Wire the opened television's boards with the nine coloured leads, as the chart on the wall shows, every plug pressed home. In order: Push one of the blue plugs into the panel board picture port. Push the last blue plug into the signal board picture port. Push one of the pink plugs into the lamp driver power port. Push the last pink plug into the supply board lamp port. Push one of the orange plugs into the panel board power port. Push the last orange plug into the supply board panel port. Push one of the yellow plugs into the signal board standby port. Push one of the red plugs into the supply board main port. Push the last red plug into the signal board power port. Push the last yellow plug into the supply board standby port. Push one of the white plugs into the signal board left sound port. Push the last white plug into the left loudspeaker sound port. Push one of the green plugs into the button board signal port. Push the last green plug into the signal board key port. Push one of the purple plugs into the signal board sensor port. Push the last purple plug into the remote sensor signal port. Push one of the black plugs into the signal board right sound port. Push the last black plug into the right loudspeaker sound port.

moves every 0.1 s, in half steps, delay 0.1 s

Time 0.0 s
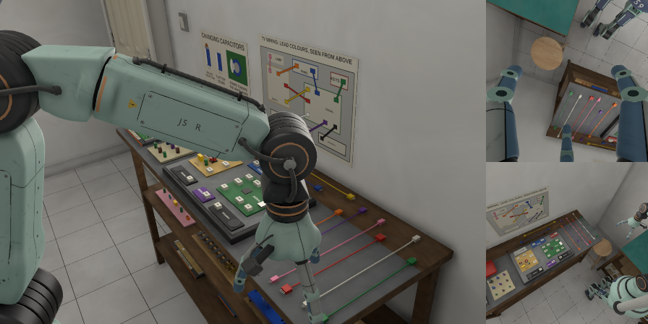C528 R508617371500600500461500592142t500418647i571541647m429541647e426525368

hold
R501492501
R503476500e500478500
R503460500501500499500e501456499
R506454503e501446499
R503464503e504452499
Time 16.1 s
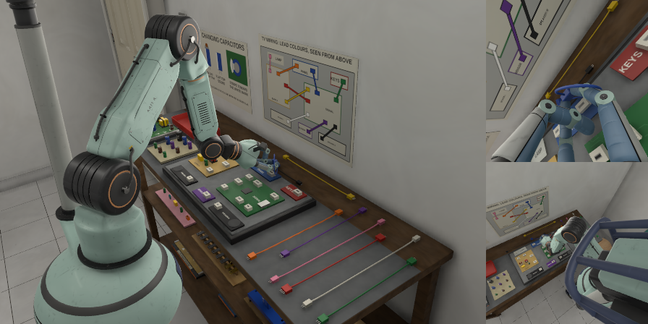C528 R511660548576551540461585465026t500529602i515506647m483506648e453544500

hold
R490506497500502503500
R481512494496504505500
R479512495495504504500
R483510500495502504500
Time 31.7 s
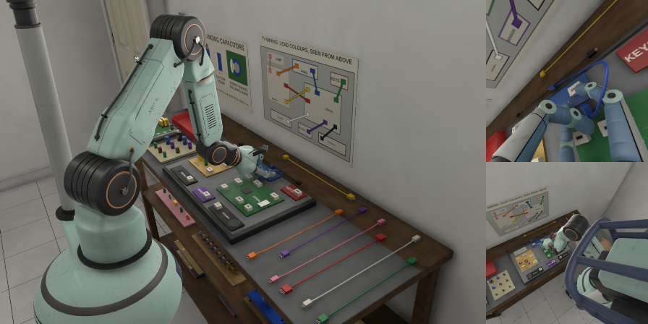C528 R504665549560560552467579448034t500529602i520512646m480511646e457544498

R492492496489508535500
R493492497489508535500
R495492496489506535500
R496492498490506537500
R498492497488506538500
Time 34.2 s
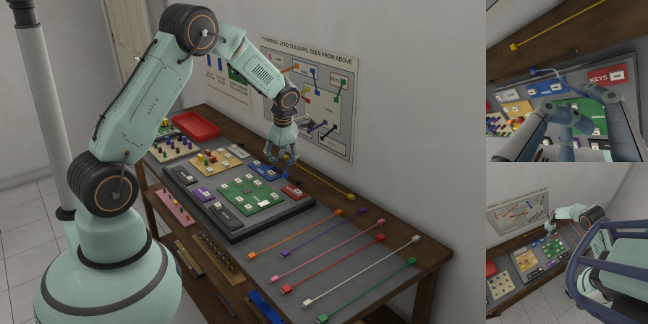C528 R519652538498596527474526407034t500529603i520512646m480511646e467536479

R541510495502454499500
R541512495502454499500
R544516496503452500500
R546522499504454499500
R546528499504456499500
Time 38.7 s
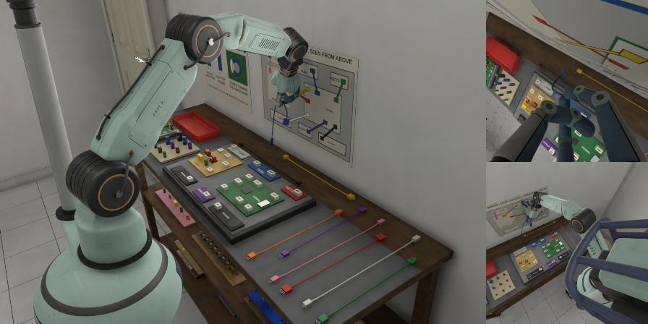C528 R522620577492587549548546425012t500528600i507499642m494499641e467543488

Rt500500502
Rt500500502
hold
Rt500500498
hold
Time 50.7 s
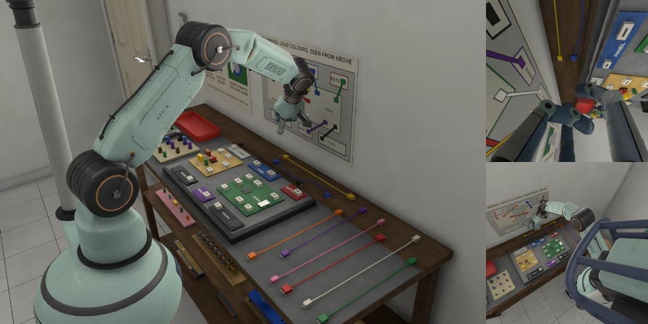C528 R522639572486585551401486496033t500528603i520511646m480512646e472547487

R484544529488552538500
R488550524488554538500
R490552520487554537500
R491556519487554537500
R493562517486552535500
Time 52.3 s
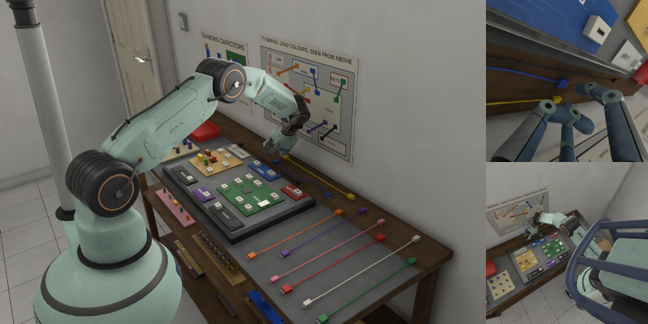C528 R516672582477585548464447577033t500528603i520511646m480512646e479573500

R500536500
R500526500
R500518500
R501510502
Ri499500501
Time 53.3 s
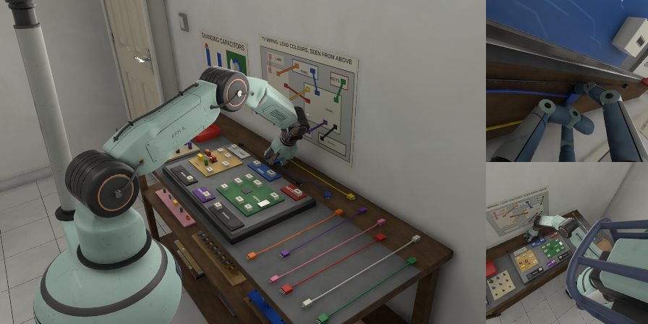C528 R516680582478585548465447577032t500528602i520511648m481511648e480578501

Ri493496501m505493501
R498510501i493497501
Ri491497499m506492499
Ri491496498m507492498
hold
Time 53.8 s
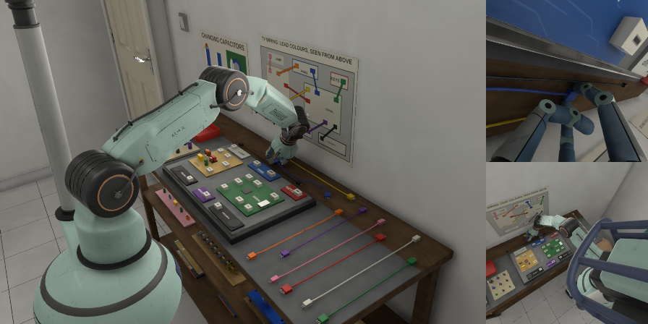C528 R517680582478584549465446577029t500528602i517510651m483510651e480578501

hold
Rm505493498
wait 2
R498510501
R498508501i492496498
hold
Ri492497499
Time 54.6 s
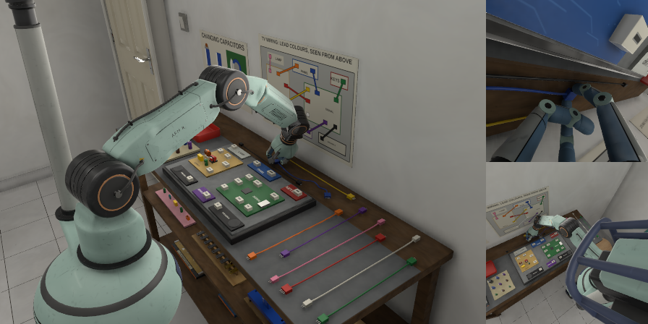C528 R517679582478584549465446577027t500528602i516509651m484508651e480577501

R500508500
hold
Ri498500499m501499499
Ri491495496m513495495
hold
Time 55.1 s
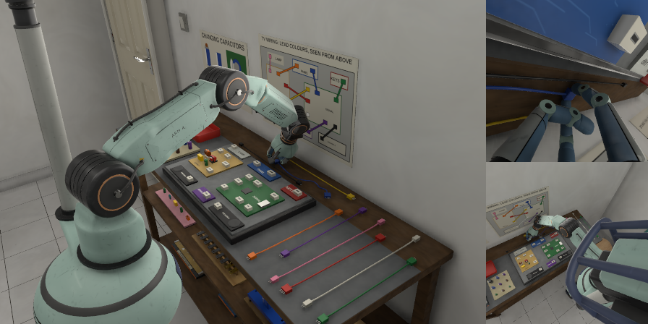C528 R516679582478585549465447577027t500528603i515509652m483508651e480578501

Rm512494495
Ri490495496
Rm510495495
hold
hold
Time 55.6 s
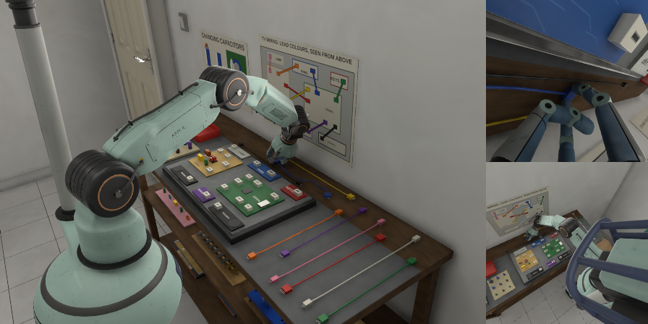C528 R517679582478585549465447577026t500528603i516508652m485507650e480578501

Rm510496496
hold
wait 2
Rm510497496
Ri491495496
R498494501499500498500
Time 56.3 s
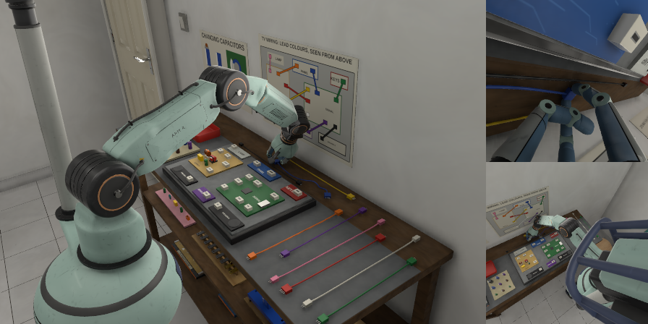C528 R517679582478585549465447577026t500528603i516509652m485507650e480578501

R497472502500500497500i491494496
R497450500504494485500i490497496m509498497
R496442495505486469500i490498496
R490444490504478458500m509498496
R488448484502474449500i491498497
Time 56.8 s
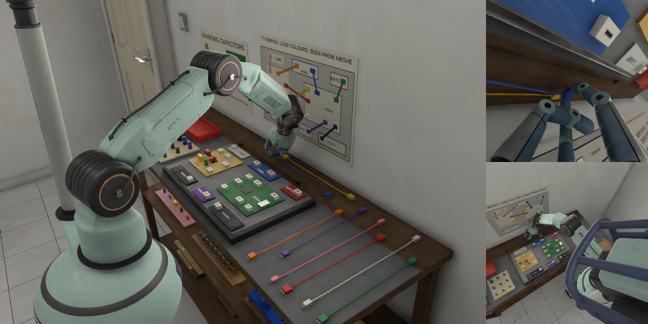C528 R516670582485586550455449574025t500528602i516505651m485506650e476567499

R483456480500472446500i492499497
R478464476496470446500
R476470473493468446500
R476474470491468447500
R481484477492476461500
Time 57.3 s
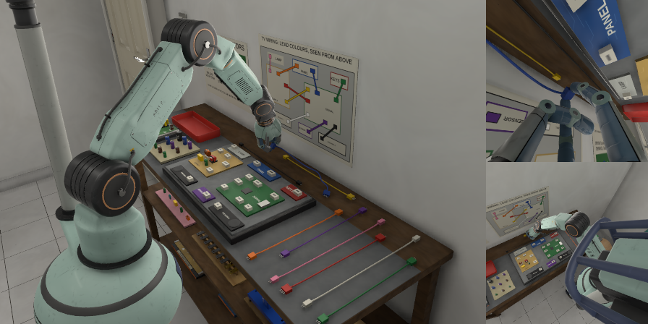C528 R512658576518585549416487553025t500528602i517505651m485505649e463546495

R488492487494486477500
R493498490495492486500
R494500492496494488500
R494500492496492488500
R493498490496492488500
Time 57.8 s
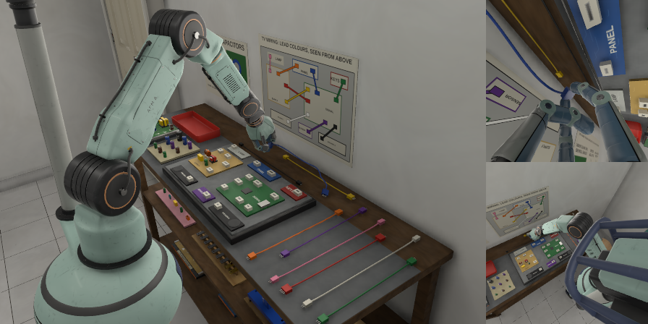C528 R509656572529583548410507542025t500528603i517505651m485505649e458540493

R493496493497492490500
R494496495497492490500
R492496489494490482500
R485494476487482465500
R481492467479474454500
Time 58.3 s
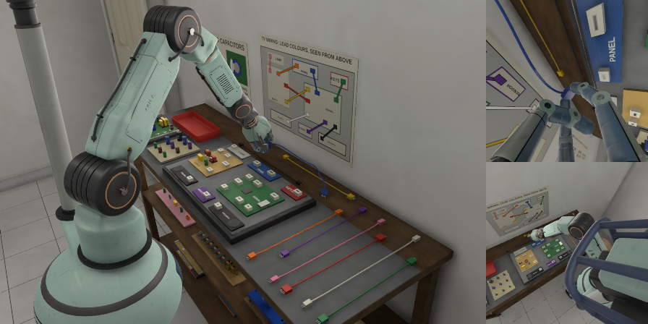C528 R507654570537579548408523532025t500528603i517505651m485505649e455538492

R483492463478470452500
R489496461476470450500
R501500460475474452500
R508508460470476452500
R515514459469478451500
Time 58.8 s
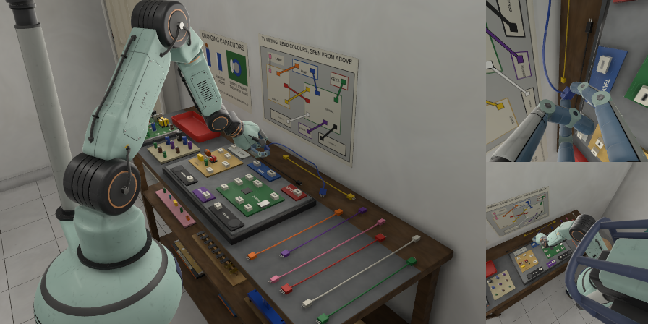C528 R505653559559568544425566498025t500528602i517505651m485505649e449535492

R519516462469480453500
R523516466471484460500
R523520471475488466500
R514528482482494479500
R507526493490498490500
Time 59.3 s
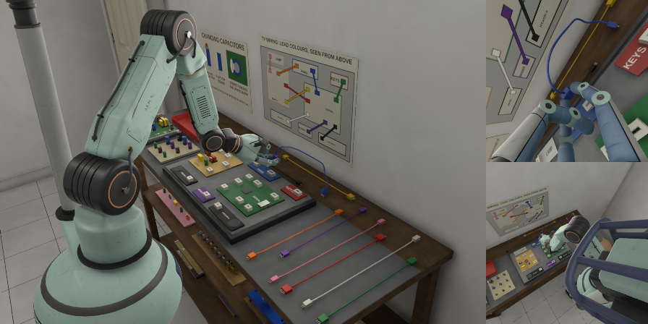C528 R511657549575554539456584468025t500528603i517505651m485505649e452541498

R502514499
hold
R500500500500500500500
hold
hold
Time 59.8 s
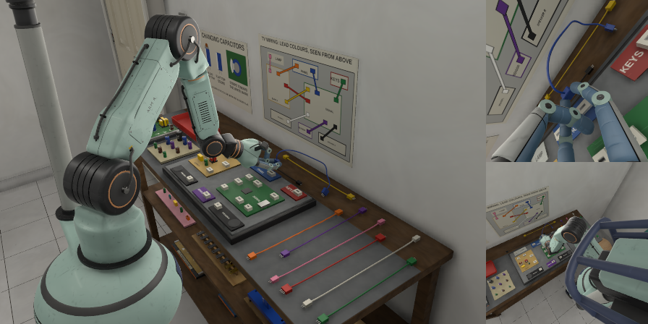C528 R512660549576553538459584465025t500528603i517505651m485505649e453544500

hold
hold
hold
R486504495502502503500
R474510492505504504500
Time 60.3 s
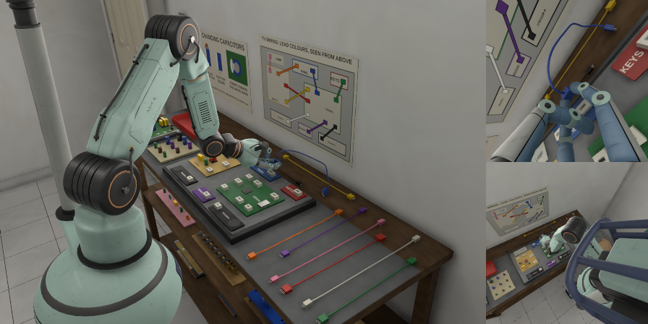C528 R511660549576553538459584466025t500528603i517505651m485505649e453544500

R473510493505506504500
R479510495504506505500
R490510500502502503500
R498512504
R502510506
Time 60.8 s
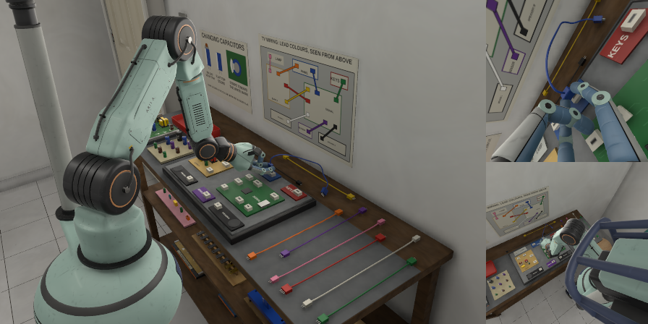C528 R506663548575554537455584470025t500528602i517505651m485505649e451545502

R502508506
R502508506
R504508505
R501508502
R500510500
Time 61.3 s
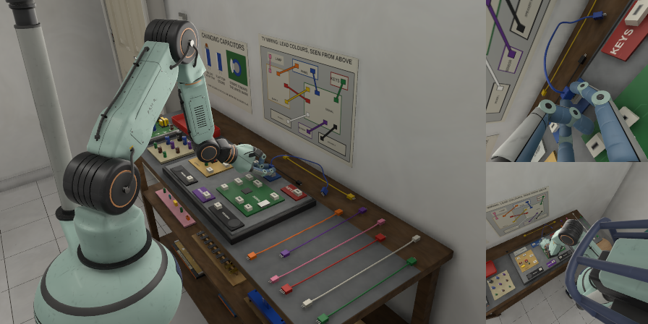C528 R507665549575554537455584470024t500528603i517504650m486504649e451547504

R500510500
R500510500
hold
R502504499
hold
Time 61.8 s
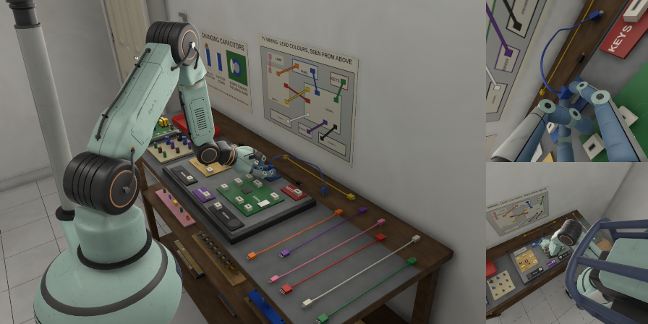C528 R507667549575554537455584470024t500528603i517503650m486503648e452549505

hold
hold
hold
Ri501502500m500502500
Ri507504500m494504499
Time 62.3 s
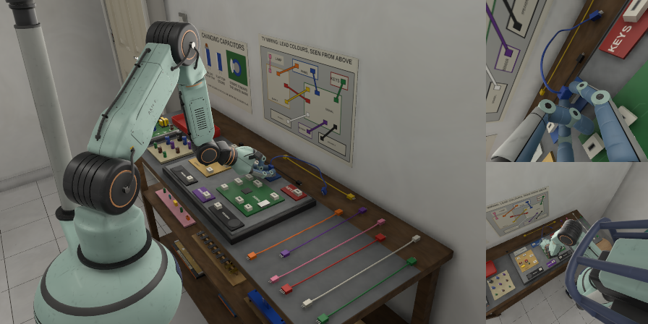C528 R506667549575554537455584470024t500528602i517503650m486503648e452549505

Ri507504500m494504499
Ri507504500m494504499
Ri501502500m495504500
Ri498503498m499504500
Ri496503498m501504500
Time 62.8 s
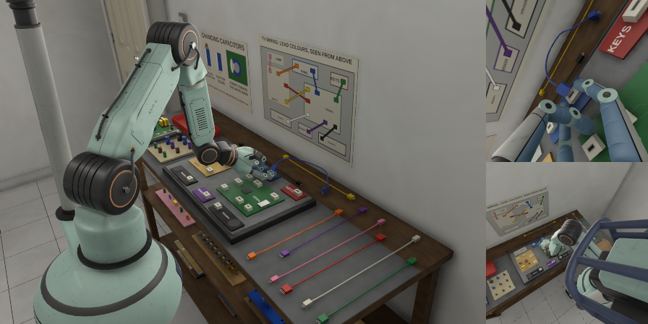C528 R507667549575554537455584470035t500528603i524507650m478508647e452549505

Ri497503498
hold
Ri500502499m501501499
Ri500501499m502502499
Rm503502498
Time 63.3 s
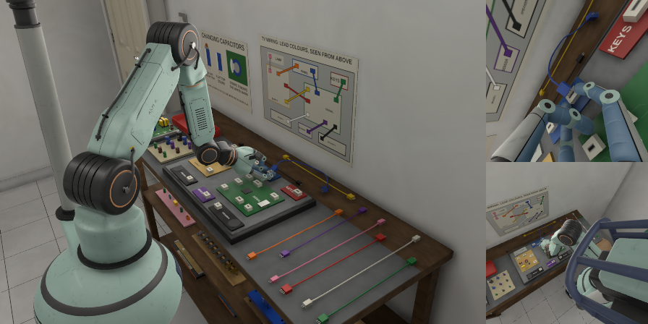C528 R507667549575554537455584470033t500528603i520511647m480510647e452549505

Rm503503499
hold
Rm502502500
Rm501501501
hold
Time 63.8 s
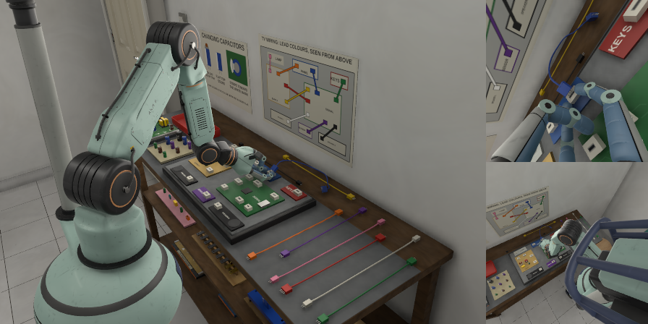C528 R507667549575554537455584470033t500528602i520511647m481512646e452549505

Rm501500502
R500492500499502498500m501499501
R498478501492504496500m500499501
R501468504483506493500m500499500
R502472503471510494500m500500499
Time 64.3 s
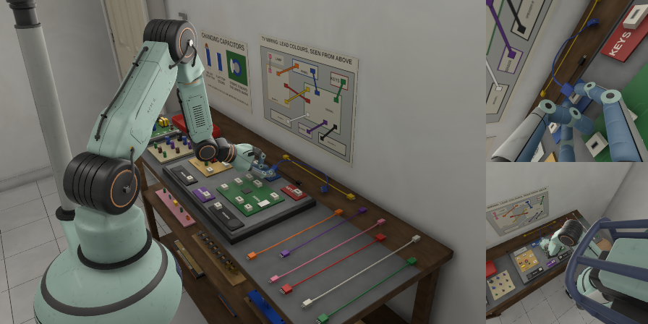C528 R507664549577554535455584469033t500528603i520511647m481511648e450547504

R504478505466514500500
R506480508467516506500m500501499
R506482508471514511500
R507486507474514519500
R512488506479514525500
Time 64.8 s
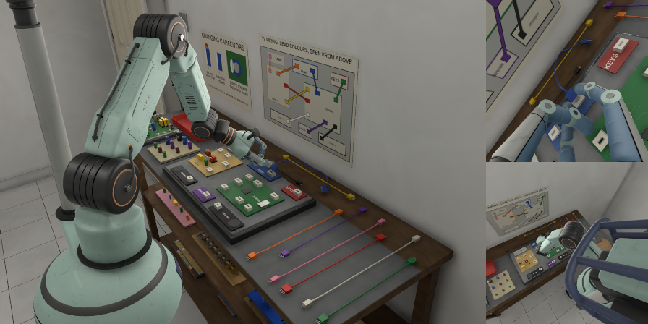C528 R508658550577563507448570451033t500528603i520511647m481511647e445543504

R516490508485510531500
R516492508490508534500
R516494505495504538500
R517496507501500539500
R520498508505498538500
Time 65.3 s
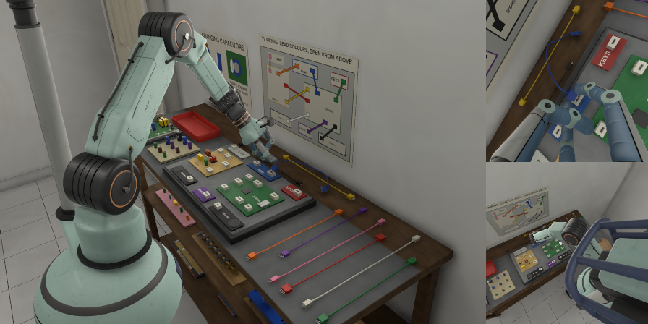C528 R511656552554584495426544449033t500528602i520511647m481511647e450542500

R517504507510496537500
R516508505514494537500
R515514504516492533500
R511522502518490529500
R508524501514492519500
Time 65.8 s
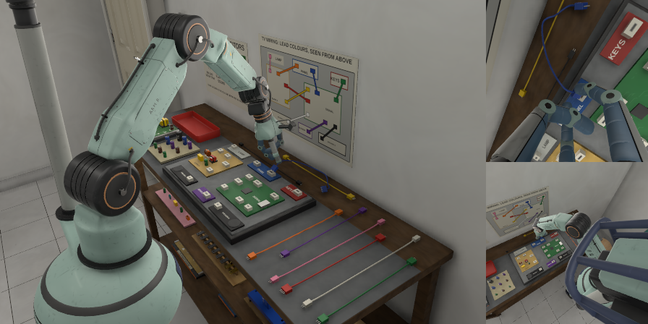C528 R515659554524597508418524449033t500528602i520511647m481511647e459543495

R503522500505496511500
R498520501
R498516501498500501500
R500508500
hold
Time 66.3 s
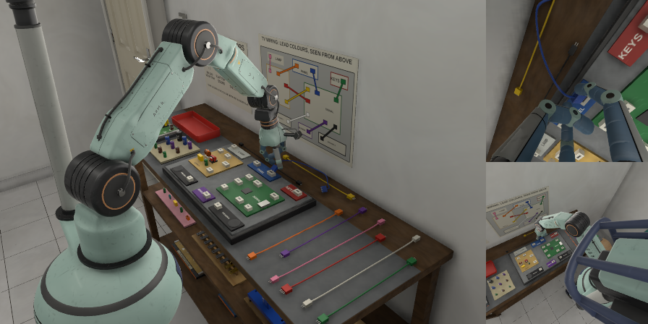C528 R516664554517598512417520448033t500528603i520511647m481511647e464546495

hold
Ri493497501m507496501
Ri487493494m513492494
Ri486492493m514492493
Ri486492492m514492492
Ri489494494m511493494
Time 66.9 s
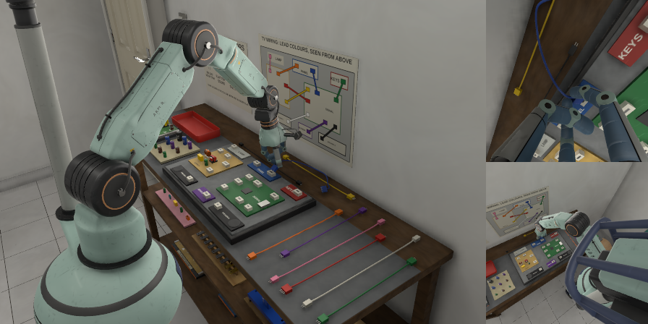C528 R516664554517598512417520448017t500528603i509505643m491505643e464547495

Ri489495495m511494494
Ri488496494m512495494
Rt500500498i488496494
Rt500500497
hold
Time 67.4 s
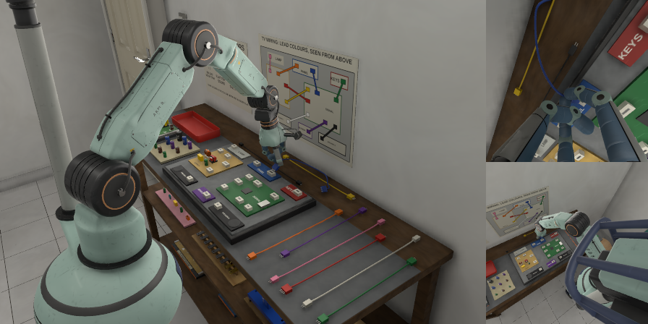C528 R516664554517598512417520448012t500528602i507500642m493500642e464547495

hold
hold
hold
Rt500500501
R499500498t500500502
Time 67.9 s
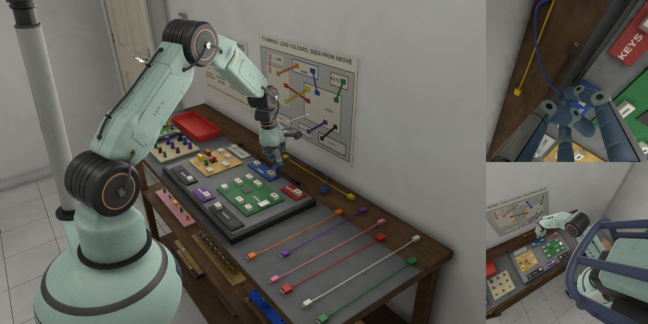C528 R516664554517598512417520448012t500528600i507499642m493499642e464547495

R499492498495502494500t500500502
R496482498489506485500
R493482497484510477500t500500498
R492486496479512468500
R492490496482512461500
